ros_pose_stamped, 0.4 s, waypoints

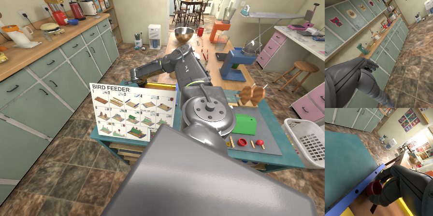R 529 -528 50, -10 -6 -99, 57 -82 -1, 32, tips 14 16 104, 20 61 106, 4 60 105, -9 36 47, -18 35 43. L 532 172 236, 25 -7 -97, -93 25 -26, 81, tips 13 10 103, 18 -89 104, 3 -90 105, -11 -90 102, -24 -88 86. Base. Head -60 52. Camera 92 -66 601, 31 -53 -79, -87 -50 0
right_pose: {position: {x: 0.5294, y: -0.5285, z: 0.0499}, orientation: {x: 0.953, y: 0.297, z: -0.058, w: 0.012}}
right_gripper: {position: 0.0321}
right_thumb: {thumb_x: 0.0136, thumb_y: 0.0159, thumb_z: 0.1042}
right_index: {index_x: 0.0199, index_y: 0.0608, index_z: 0.1058}
right_middle: {middle_x: 0.0042, middle_y: 0.0604, middle_z: 0.1052}
right_ring: {ring_x: -0.0089, ring_y: 0.0358, ring_z: 0.0468}
right_little: {little_x: -0.0183, little_y: 0.0350, little_z: 0.0427}
left_pose: {position: {x: 0.5323, y: 0.1716, z: 0.2362}, orientation: {x: -0.603, y: 0.787, z: -0.103, w: 0.080}}
left_gripper: {position: 0.0806}
left_thumb: {thumb_x: 0.0127, thumb_y: 0.0104, thumb_z: 0.1033}
left_index: {index_x: 0.0177, index_y: -0.0890, index_z: 0.1043}
left_middle: {middle_x: 0.0033, middle_y: -0.0895, middle_z: 0.1052}
left_ring: {ring_x: -0.0105, ring_y: -0.0901, ring_z: 0.1021}
left_little: {little_x: -0.0237, little_y: -0.0879, little_z: 0.0857}
base: {forward: 0.0000, left: 0.0000, turn_left: 0.000}
head: {pan: -1.046, tilt: 0.907}

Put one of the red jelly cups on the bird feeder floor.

right_pose: {position: {x: 0.5288, y: -0.5284, z: 0.0452}, orientation: {x: 0.953, y: 0.297, z: -0.058, w: 0.012}}
right_gripper: {position: 0.0175}
right_thumb: {thumb_x: 0.0136, thumb_y: 0.0339, thumb_z: 0.1002}
right_index: {index_x: 0.0187, index_y: 0.0504, index_z: 0.1036}
right_middle: {middle_x: 0.0051, middle_y: 0.0518, middle_z: 0.1022}
right_ring: {ring_x: -0.0091, ring_y: 0.0360, ring_z: 0.0465}
right_little: {little_x: -0.0178, little_y: 0.0345, little_z: 0.0431}
left_pose: {position: {x: 0.5321, y: 0.1715, z: 0.2363}, orientation: {x: -0.603, y: 0.787, z: -0.103, w: 0.080}}
base: {forward: 0.0000, left: 0.0001, turn_left: 0.000}
head: {pan: -1.044, tilt: 0.907}
